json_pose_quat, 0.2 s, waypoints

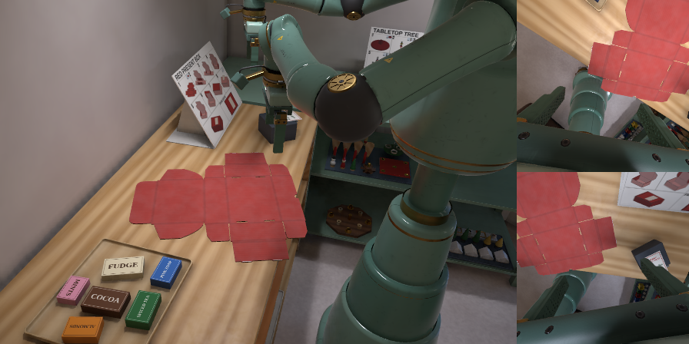R 560 -262 1164, -1 4 -100, 36 -93 -4, 110. L 397 152 1157, 1 -5 -100, 36 -93 4, 110. Base. Camera 255 945 1597, 17 -81 -56, -97 -25 5
{"right": {"position": [0.560, -0.262, 1.164], "rotation": [0.020, -0.983, -0.181, 0.002], "gripper": 0.110}, "left": {"position": [0.397, 0.152, 1.157], "rotation": [0.023, 0.983, 0.184, -0.001], "gripper": 0.110}, "base": [0.000, 0.000, 0.000]}

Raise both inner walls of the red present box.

{"right": {"position": [0.560, -0.261, 1.126]}, "left": {"position": [0.397, 0.154, 1.118], "rotation": [0.024, 0.982, 0.187, -0.001]}}
